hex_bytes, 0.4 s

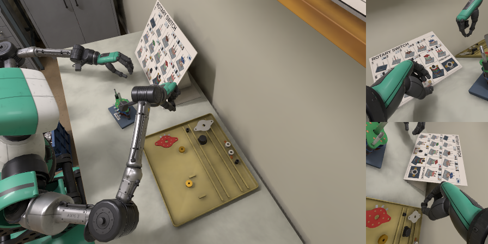R -21 659 537, 46 89 3, -6 0 100, 2, tips 15 35 124, 16 58 125, 7 45 63, -10 43 56, -22 42 51. L -235 728 778, 64 75 -16, -77 63 -14, 20, tips 15 -30 124, 21 -64 125, 4 -65 125, -12 -65 122, -27 -67 109. Base. Camera 806, 2 82 58, 100 -2 0

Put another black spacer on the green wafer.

AF08CE5BF8B7806957FFF800800800800800800800800800800800800800800800800800800800800800CAA800800800800800800800800800800800800800800800800800800
